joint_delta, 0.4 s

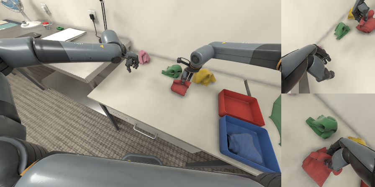R joints 94 67 -105 83 -86 58 -127, 606 -227 855, -31 10 -95, 90 -29 -32, 4, tips 17 40 122, 25 60 124, 6 61 124, -14 58 121. L joints 89 70 -90 112 76 -44 38, 618 111 934, -1 0 -100, -85 53 1, 34, tips 17 -22 124, 26 -72 125, 6 -72 125, -15 -73 121. Torso joints 567. Base. Head 6 52. Camera 125 8 1315, 61 6 -79, 10 -99 0

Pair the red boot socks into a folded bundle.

R503493496488465480531525t499483501i501511500m500509501r499512500 L500500500500500500500501t500500500i500500500m500500500r500500500 B500500500 E499500
